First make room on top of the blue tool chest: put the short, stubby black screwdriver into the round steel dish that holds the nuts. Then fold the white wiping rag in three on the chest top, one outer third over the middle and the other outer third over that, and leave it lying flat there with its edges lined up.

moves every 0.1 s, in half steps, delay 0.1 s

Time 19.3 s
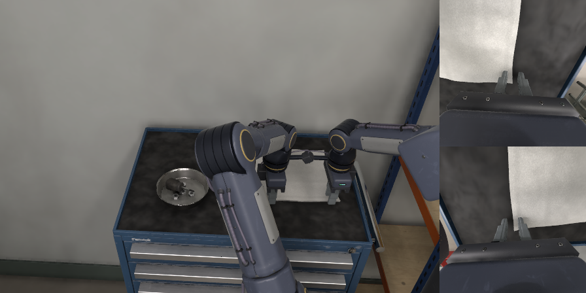C539 R577720460500600503501497600022e624628405 L535721461500600503499503400022e500624400

R502514500 L502514500
R502518500 L502516502
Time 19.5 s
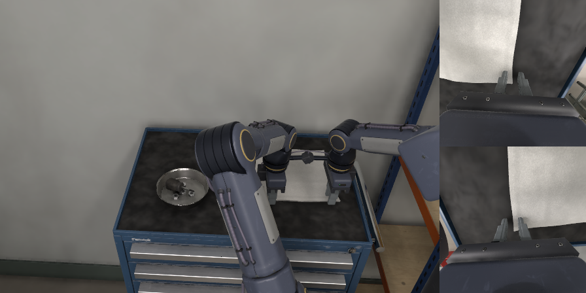C539 R577721461500600503501497600022e624628405 L535721461500600503499503400022e500624400

R502512498 L502510502
R502506498 L502504500
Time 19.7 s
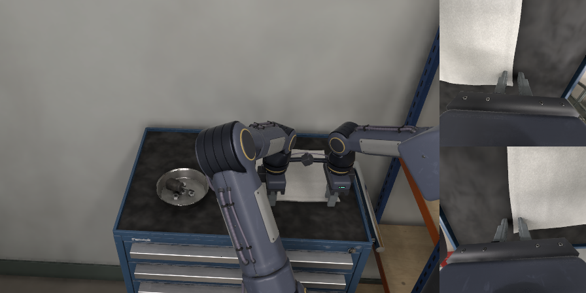C539 R577723461500600503501497600022e623629406 L535723462500600503499503400022e500625401

L502504498
R502504498
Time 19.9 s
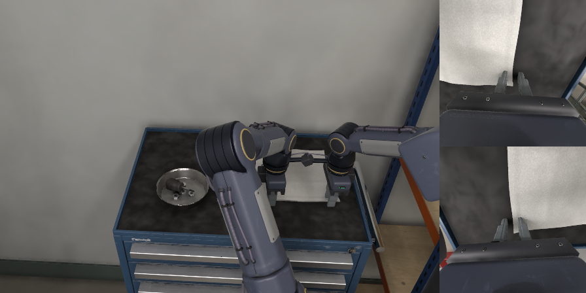C539 R577723461500600504501496600022e623629406 L535723462500600503499503400022e500625402

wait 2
R502504498500498500478 L502504498500500500478
hold
R502502498498500500500 L502502498
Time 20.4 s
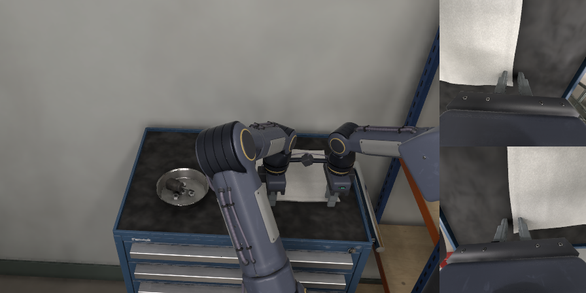C539 R577723461500600504501496600022e623629406 L535723462500600504499504400022e500625401

hold
hold
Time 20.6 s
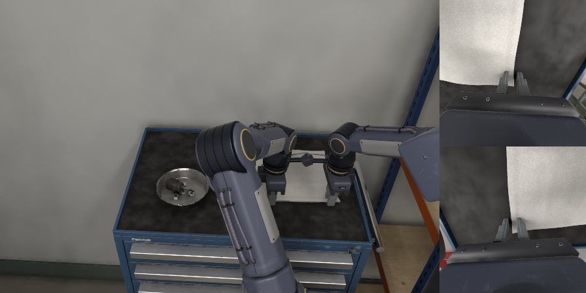C539 R577723461500600504501496600005e623629406 L535723462500600504499504400005e500625401

hold
hold
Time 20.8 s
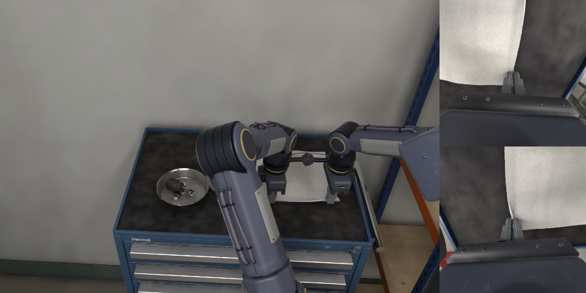C539 R577723461500600504501496600004e623629406 L535723462500600504499504400004e500625401

hold
R502492484 L500492484
R502480471 L500480472
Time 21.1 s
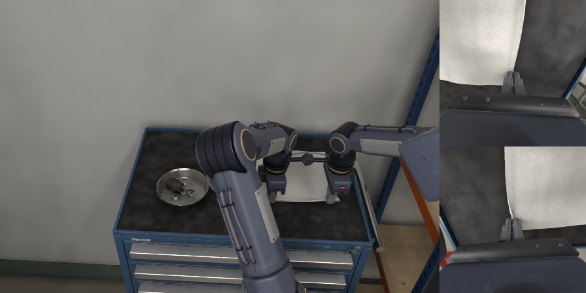C539 R577722460500600503501497600003e624628405 L535722461500600504499504400003e500625400

R500480460 L500478460
R499482456 L501482455
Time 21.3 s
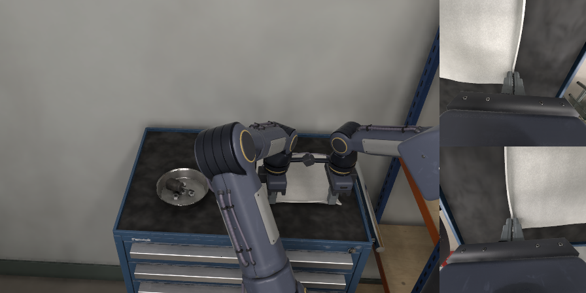C539 R577720456500600503501497600003e625626403 L535720457500600504499504400003e499623397

R501488453 L501488453
R500492458 L502494457
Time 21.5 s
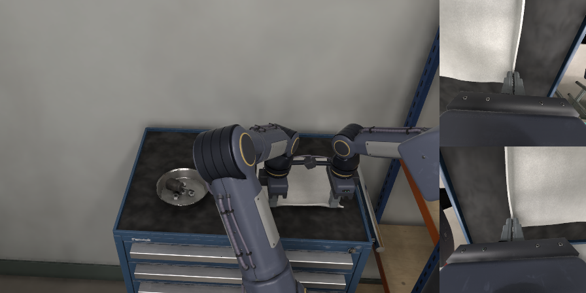C539 R577719451500600503501497600002e626624400 L535719452500600504499504400003e499621393

R500496472 L502496473
L500498488
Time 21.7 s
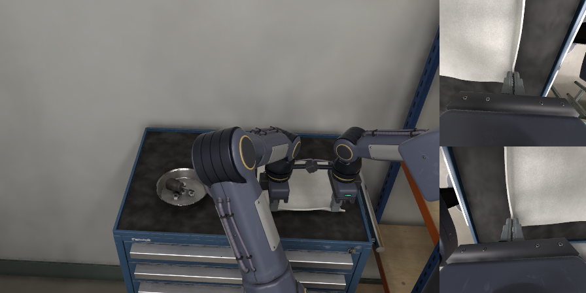C539 R577718448500600503501497600002e626623398 L535718449500600504499504400003e499620390

hold
hold
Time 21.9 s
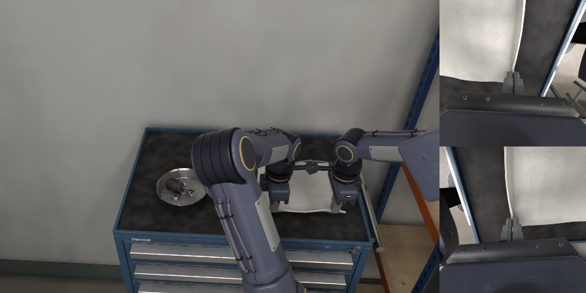C539 R577718448500600503501497600002e626623398 L535719449500600503499503400003e499620390

R502500498
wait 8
R502496498 L502496500
R500484502498500500500 L502484502496500501500
